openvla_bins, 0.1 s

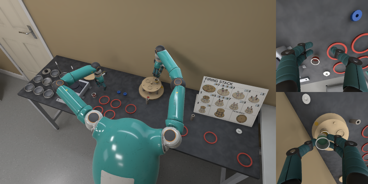R 165 -144 1398, 4 63 78, -65 60 -46, 25, tips 0 -22 145, 12 21 147, -12 21 146. L -308 -43 1486, 4 63 78, 71 53 -46, 48, tips 0 33 146, 12 -32 146, -12 -32 146. Base. Camera 1200, -5 -62 -78

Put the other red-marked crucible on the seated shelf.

128 128 128 128 128 128 21 128 128 128 128 128 128 128 128 128 128 128 128 128 128 128 98 128 128 128 128 128 128 128 128 128 128 128 136
